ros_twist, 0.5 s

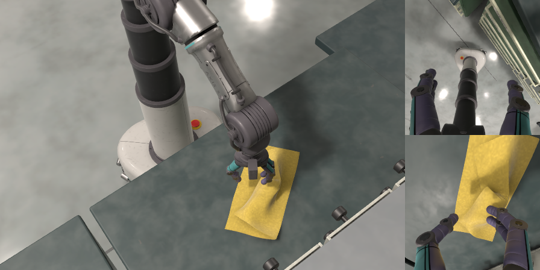R 331 -474 941, 0 0 -100, 98 18 0, 34, tips 0 -23 96, 8 22 97, -8 22 97. L 276 -9 1087, 0 0 -100, 0 -100 0, 83, tips 0 50 96, 8 -49 97, -8 -49 97. Camera 372 -890 1692, -16 55 -82, 98 17 -8

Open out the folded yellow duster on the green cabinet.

right_twist: {linear: {x: 0.000, y: 0.003, z: -0.007}, angular: {x: 0.00, y: 0.00, z: -0.60}}
right_gripper: {position: 0.035}
right_thumb: {thumb_x: 0.000, thumb_y: 0.000, thumb_z: 0.000}
right_index: {index_x: 0.000, index_y: 0.000, index_z: 0.000}
right_middle: {middle_x: 0.000, middle_y: 0.000, middle_z: 0.000}
left_twist: {linear: {x: 0.000, y: 0.000, z: 0.000}, angular: {x: 0.00, y: 0.00, z: 0.00}}
left_gripper: {position: 0.083}
left_thumb: {thumb_x: 0.000, thumb_y: 0.000, thumb_z: 0.000}
left_index: {index_x: 0.000, index_y: 0.000, index_z: 0.000}
left_middle: {middle_x: 0.000, middle_y: 0.000, middle_z: 0.000}
